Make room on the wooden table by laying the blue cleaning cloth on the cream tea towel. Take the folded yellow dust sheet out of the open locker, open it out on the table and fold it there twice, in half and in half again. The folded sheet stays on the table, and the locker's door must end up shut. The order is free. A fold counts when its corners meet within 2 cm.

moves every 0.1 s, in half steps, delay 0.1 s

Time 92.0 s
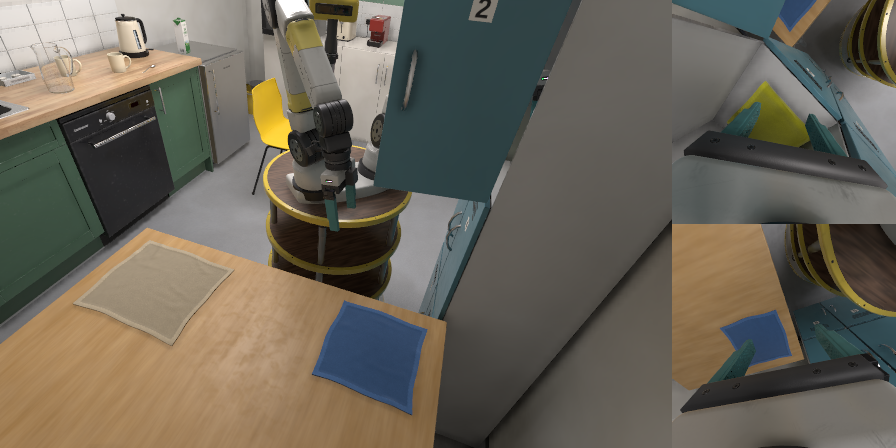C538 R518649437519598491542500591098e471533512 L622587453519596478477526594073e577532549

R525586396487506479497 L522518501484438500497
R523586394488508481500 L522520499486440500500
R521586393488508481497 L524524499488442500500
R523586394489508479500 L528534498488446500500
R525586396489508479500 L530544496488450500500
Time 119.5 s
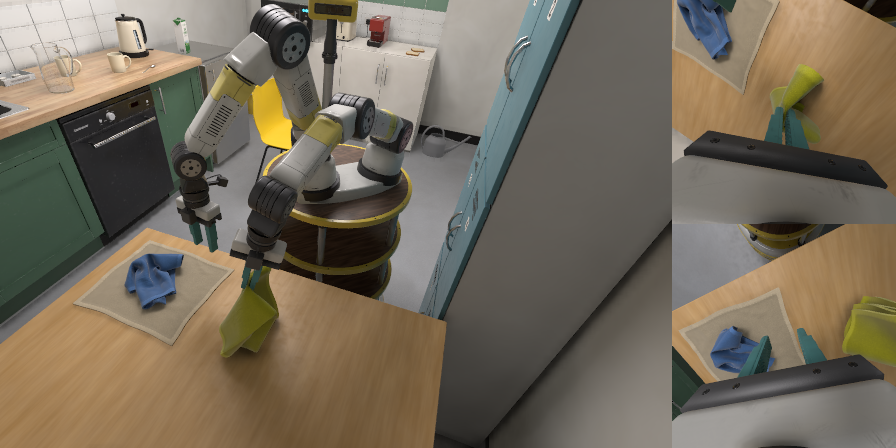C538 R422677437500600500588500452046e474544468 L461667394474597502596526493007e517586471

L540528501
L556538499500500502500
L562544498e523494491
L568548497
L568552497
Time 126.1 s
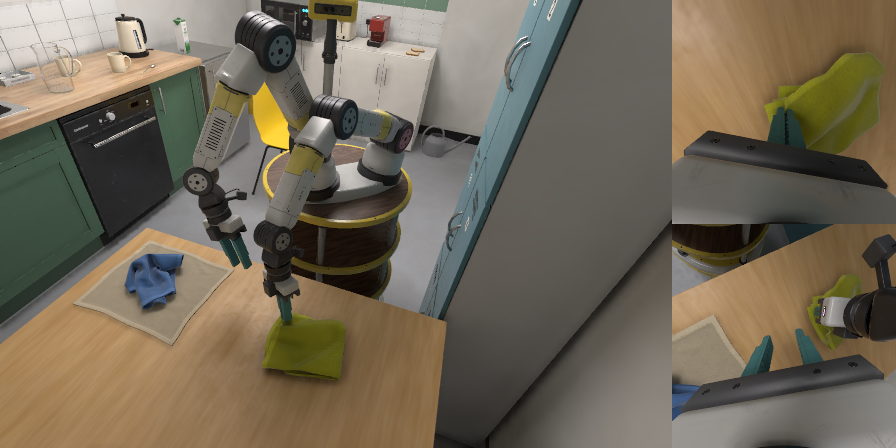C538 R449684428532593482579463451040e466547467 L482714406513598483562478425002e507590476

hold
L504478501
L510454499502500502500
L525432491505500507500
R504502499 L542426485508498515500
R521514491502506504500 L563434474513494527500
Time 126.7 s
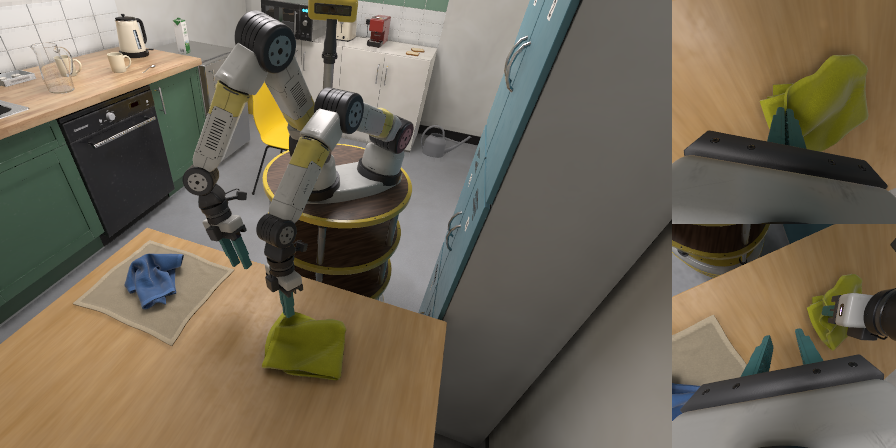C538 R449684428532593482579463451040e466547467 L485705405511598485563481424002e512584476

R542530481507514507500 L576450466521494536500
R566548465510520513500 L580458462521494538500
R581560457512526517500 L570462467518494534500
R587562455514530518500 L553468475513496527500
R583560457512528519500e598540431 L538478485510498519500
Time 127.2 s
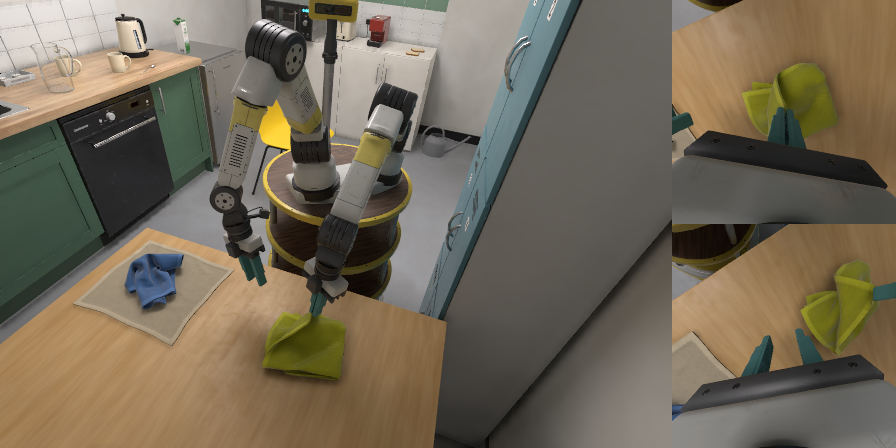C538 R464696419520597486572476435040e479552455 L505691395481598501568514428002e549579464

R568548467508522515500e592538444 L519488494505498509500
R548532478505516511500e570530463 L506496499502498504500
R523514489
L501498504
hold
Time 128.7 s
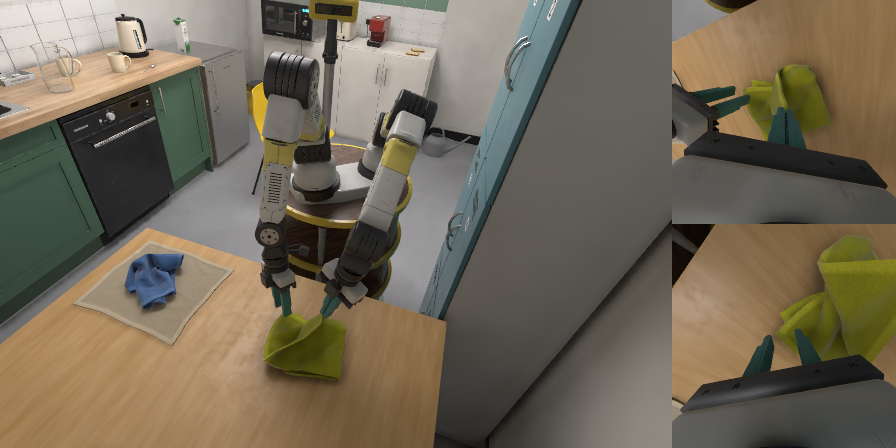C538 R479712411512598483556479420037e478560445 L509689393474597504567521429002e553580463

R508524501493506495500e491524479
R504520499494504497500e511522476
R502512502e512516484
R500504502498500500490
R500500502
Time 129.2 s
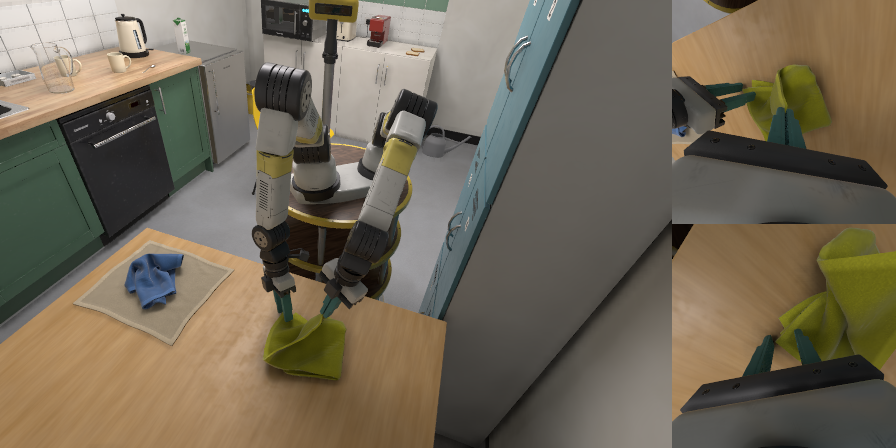C538 R480717411515597479553474419037e479565441 L509689393474597504567521429002e553580463

R502498500500500500481
R504496498
R504496498500500500490
R504496499500500500491
R504494498500500500491
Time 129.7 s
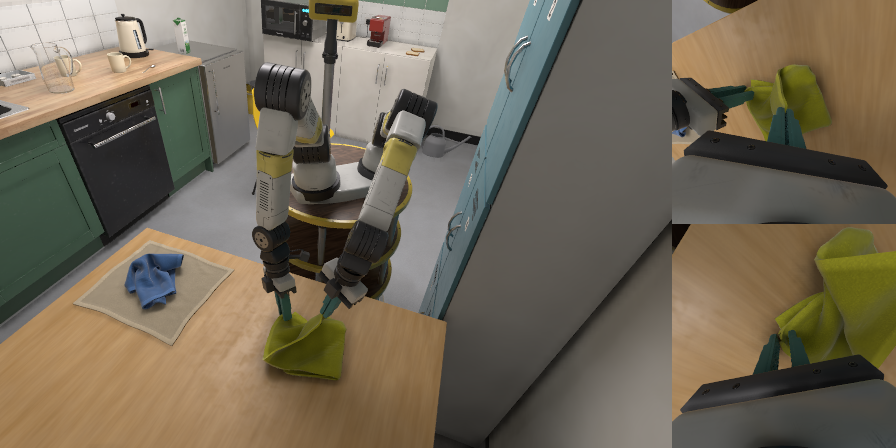C538 R481716410515597479553474419018e478564441 L509689393474597504567521429002e553580463

R505492495500500500490
R505494495500500500490
R505496495498500500495
R505498495
R506498497500500500500
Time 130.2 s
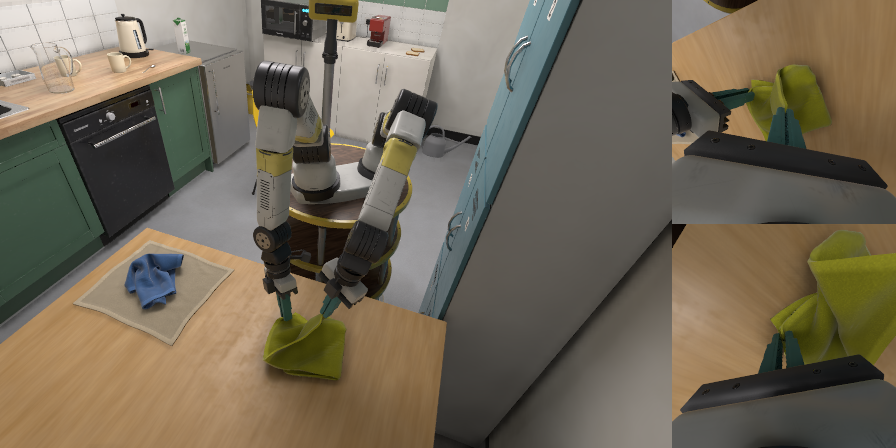C538 R482715408515597479553474419007e477564442 L509689393474597504567521429002e553580463

hold
R500498502
hold
hold
R499482504 L499490504
R496462502 L499482506500498502500
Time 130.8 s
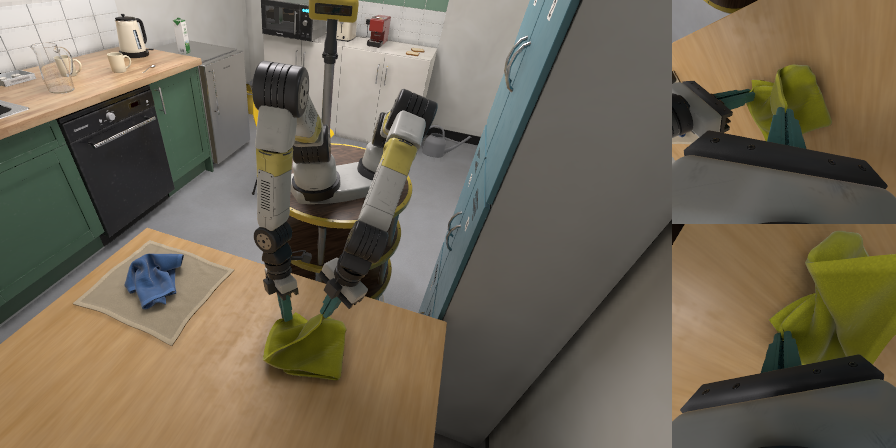C538 R482715408515597479553474419004e477564442 L509689393474597504567521429002e553580463

R492454501500498502500 L497476508
R483448496497488506500e516466534 L497470508502496502500
R475440493498476512500e562460530 L497466508502494504500
R471432492496468519500e575460533 L497460510502494504500
R460424487495460525500e570462540 L495456511502496504500
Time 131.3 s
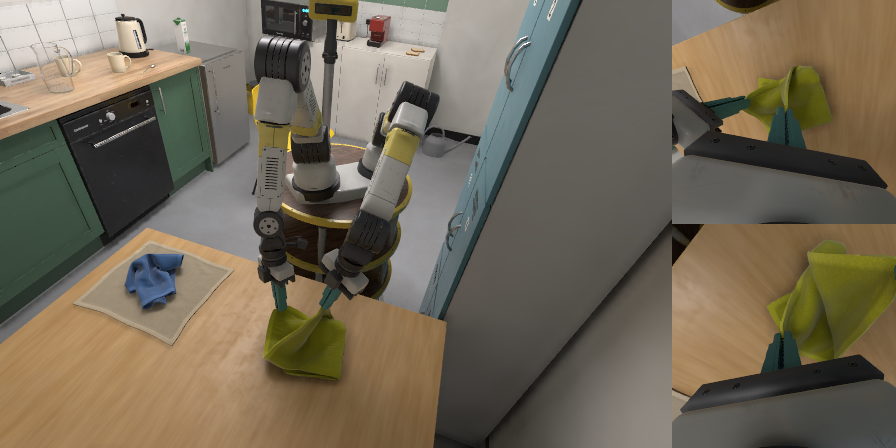C538 R477700406511597478564476427004e477554452 L508681395472596504570523432002e554576466

R456422483493454527500e556466541 L493454511502496504500
R462436487495460523500 L497460510502494504500
R475456491498472516500 L499472508
R488478498499486508500 L499486504
R496492501
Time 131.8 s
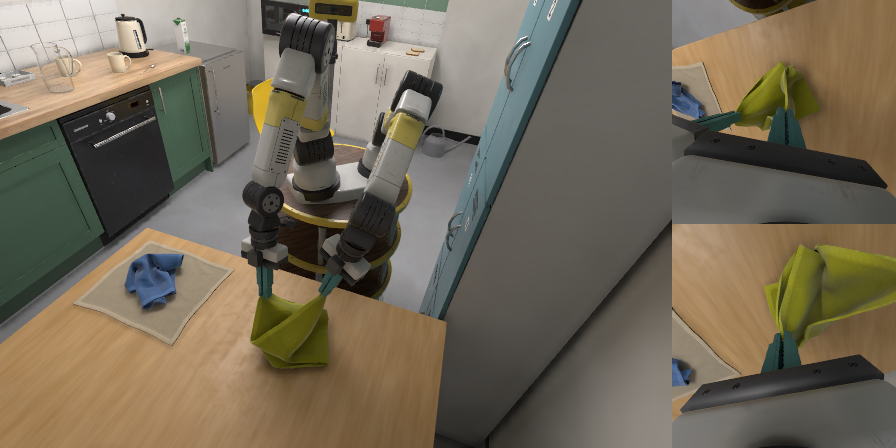C538 R468684402501597476587488453004e489545463 L507672396470595505571526435002e555571469

hold
L502498504
hold
hold
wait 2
R509508489502492500500 L508496499502486500500
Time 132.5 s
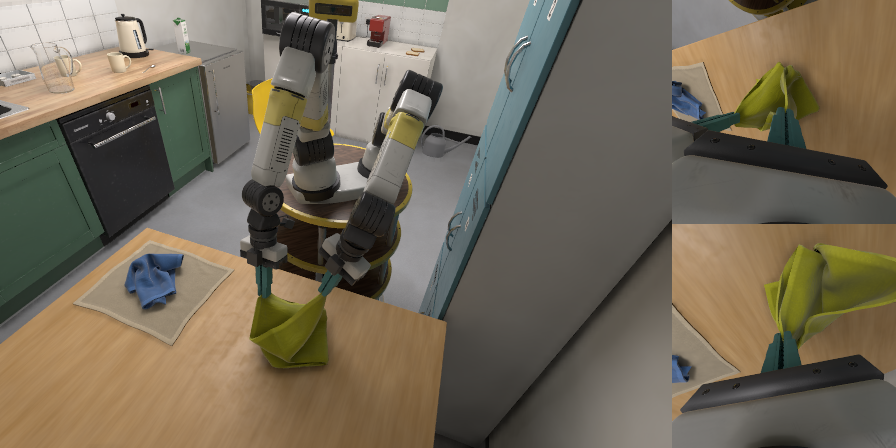C538 R468684402500597476587488453004e489545464 L507672397470595505571526435002e555571469

R519520473504480499500 L517494494504472499500
R527534458506470499500 L525492489506458501500
R534540447506464497500 L530490486506448501500
R535542445506462497500 L534490486506444501500
R532538450506462497500 L533490488508446499500
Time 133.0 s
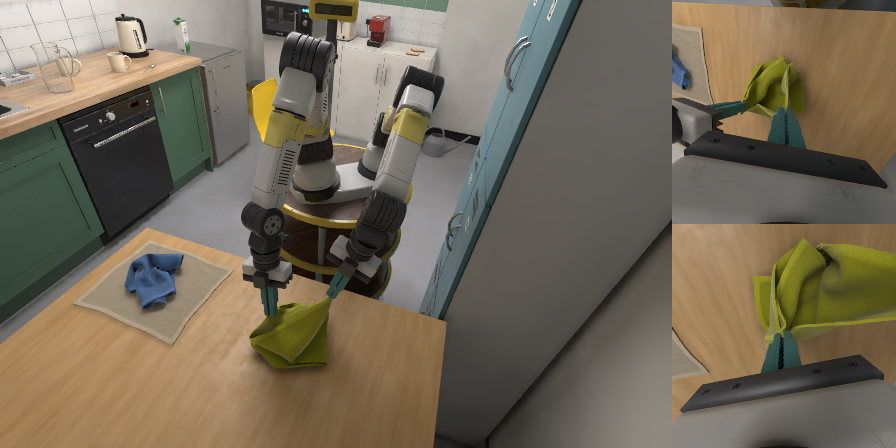C538 R475693390507598483597489478004e490555450 L513670393469595498591529469002e557568472

R527530460504470498500 L527490491506458499500
R519520473502480498516 L517494494504472499500
R512508486500490498500 L510498499502484500500
R511498495500496500536
R510494499
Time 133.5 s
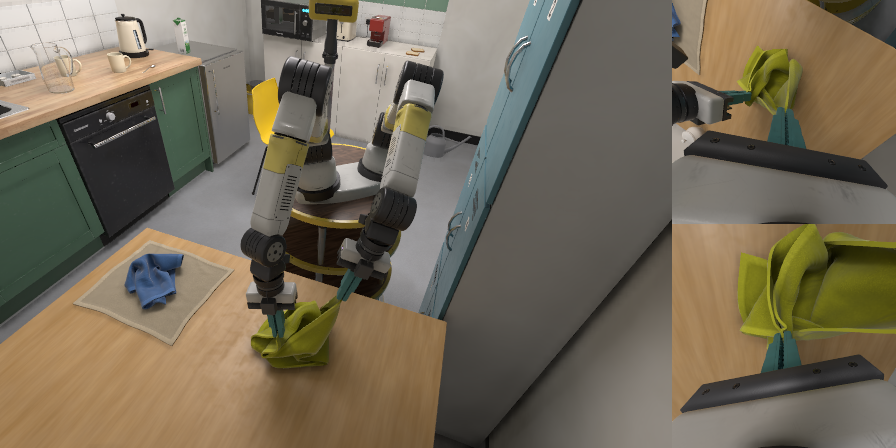C538 R480699383511598487599488494010e490561443 L517669391470595494595530493002e556566473

R510496499
hold
R502496504498498500500
R497488508498486502500
R494476513499474504500
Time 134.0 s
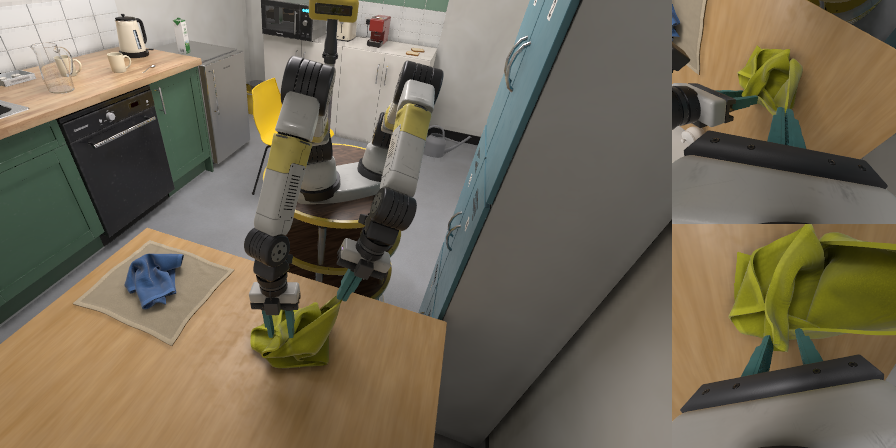C538 R481698383511599487599488496040e491561443 L517669391470595494595530493002e556566473

R490466517499458506500
R489462524497444508500
R488470532497438510500
R491484537498436512500
R492504545498434512500
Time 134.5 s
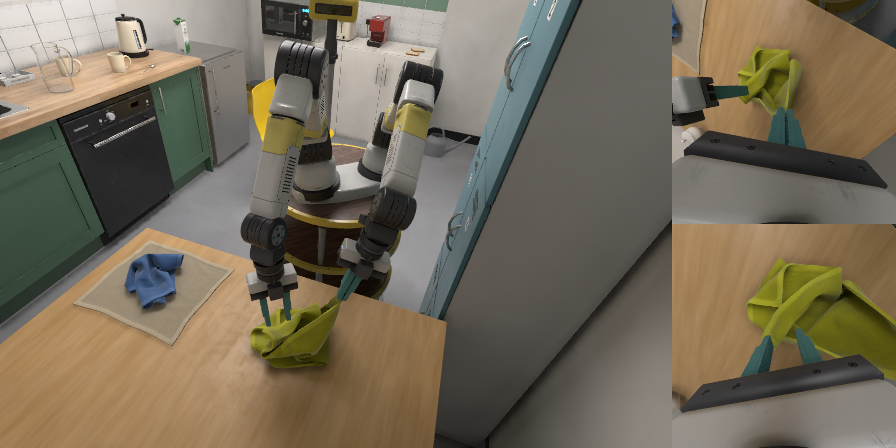C538 R478690390508599490588497548040e486554451 L517669391470595494595530493002e556566473

R492520551497434510497
R493528553497434510497
R495532555497434510500
R495532557497434510500
R495532555497436510500
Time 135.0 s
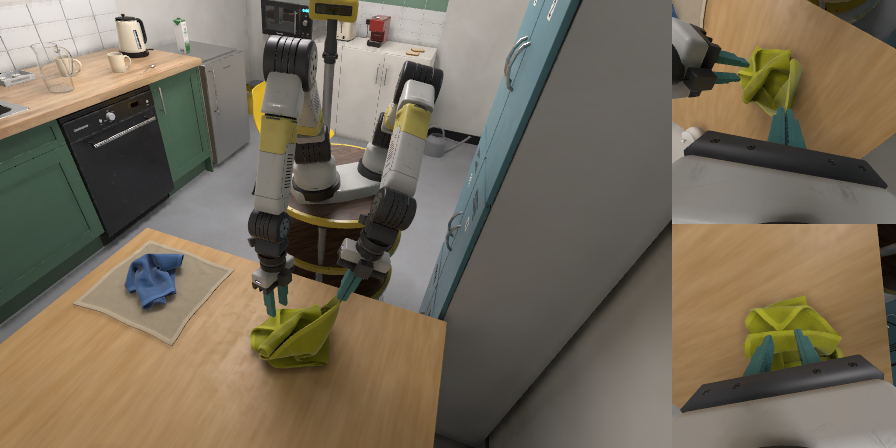C538 R476697402505600491548505587037e481553453 L517669391470595494595530493002e556566473

R494530551497438510500
R494528549497444510500
R497522539497456508500
R497514527499470504500
R500506516500484502500
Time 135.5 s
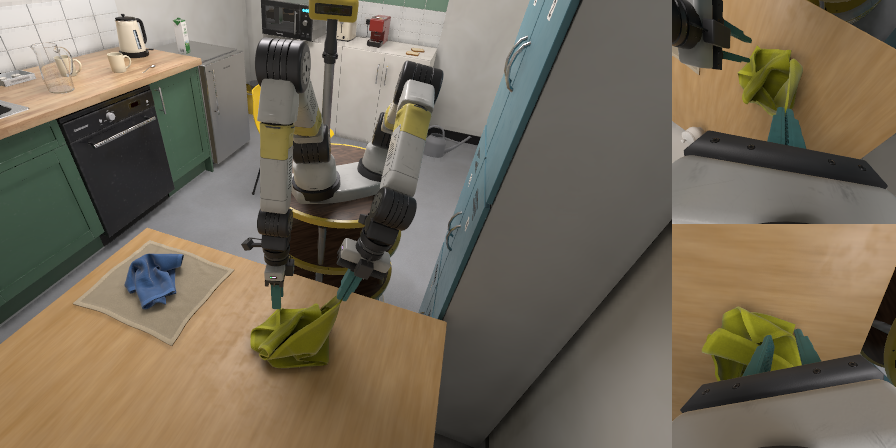C538 R475705414501600490497510599037e477555452 L517669391470595494595530493002e556566473

hold
hold
hold
hold
R498502502500512500500
R496508501500524500500
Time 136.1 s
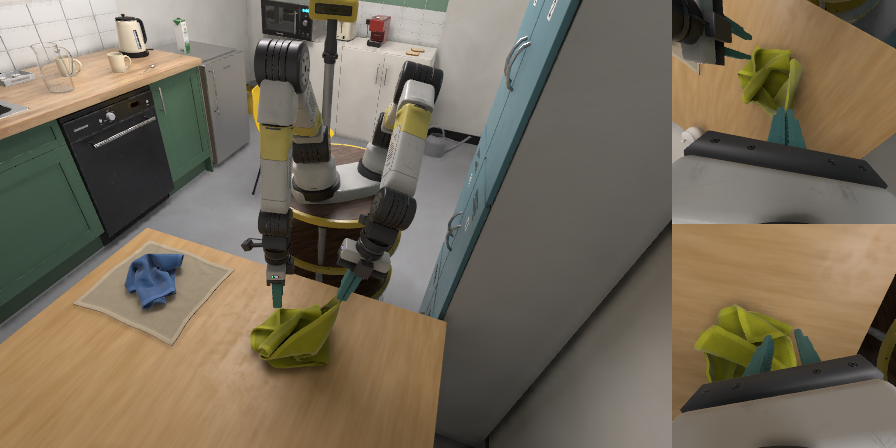C538 R475705415501600491496509599037e477555452 L517669391470595494595530493002e556566473

R494512501502536500500
R494514503504546499500
R494518503504552499500
R494518501504552499500
R494516503502544500500
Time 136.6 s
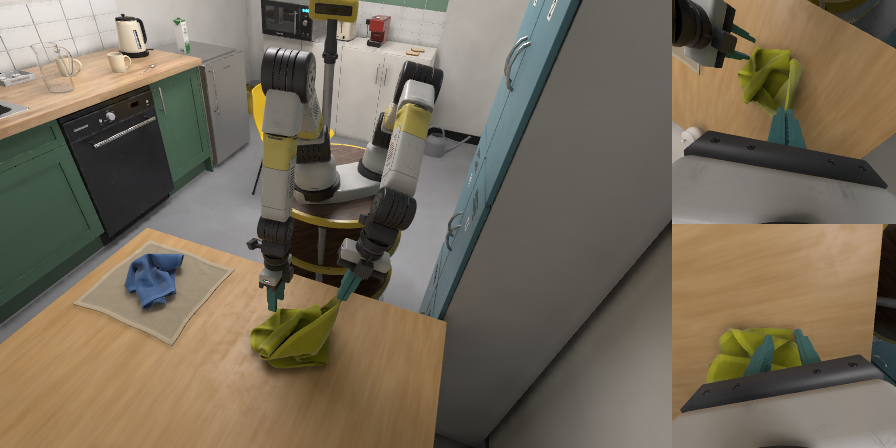C538 R473710415498600494539506592037e481559446 L517669391470595494595530493002e556566473

R496516502502532500500
R498524502502518500500
R500532502
R500528502
R500520502
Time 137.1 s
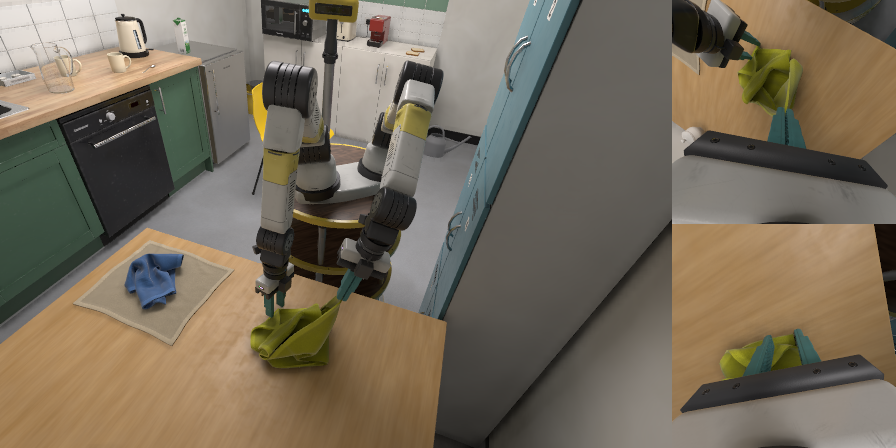C538 R472717415497600496553505584037e482563442 L517669391470595494595530493002e556566473

hold
R500504502498498500490
L500498502
R498502500502500500490
R498504498
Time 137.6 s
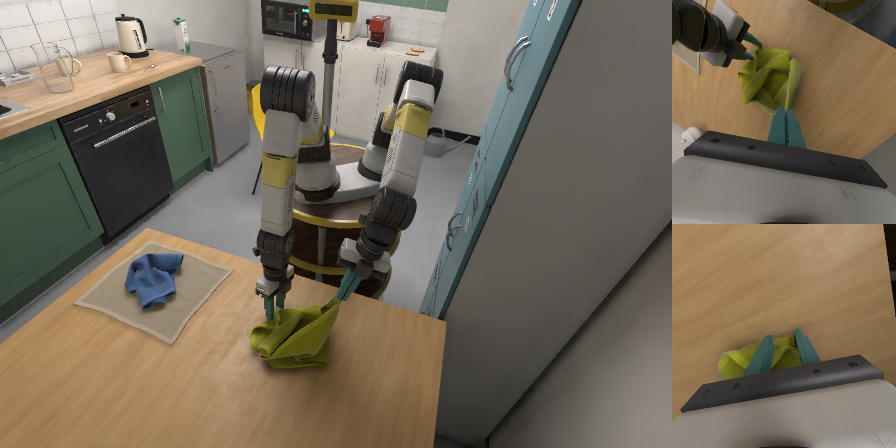C538 R472718414497600494553506585027e481565440 L517669391470595494595530493002e556566473

R500504500502500500490
R498502498500500500490
R498504498502500500491
R496504497502500500491
R496504497502498500495
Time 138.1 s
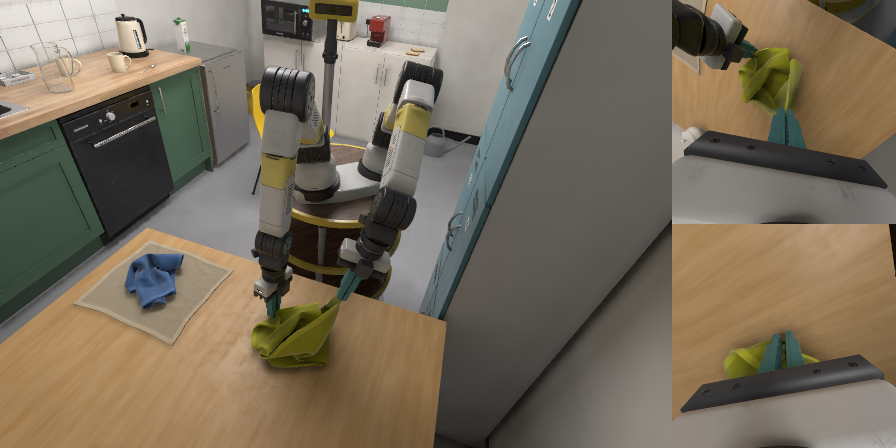C538 R471718413497600495553506584008e481565440 L517669391470595494595530493002e556566473

R495504495
R496504497500500500500
hold
R498504498
hold
